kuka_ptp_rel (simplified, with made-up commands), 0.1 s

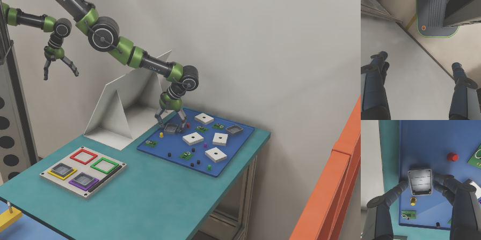R joints 7 33 32 13 -104 18, 549 -255 883, 0 0 -100, 90 -44 0, 52, tips 0 -35 146, 12 34 147, -12 34 147. L joints -4 -49 124 0 -108 -1, 100 220 945, 12 -1 -99, -99 9 -12, 126, tips 0 75 145, 12 -74 147, -12 -74 147. Torso joints 832. Base. Camera 308 -1569 1695, 18 84 -50, 98 -20 1

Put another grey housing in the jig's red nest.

R: PTP_REL {A1 0.00, A2 0.05, A3 -0.10, A4 0.00, A5 0.04, A6 -0.01}
R: GRIP(53.0)
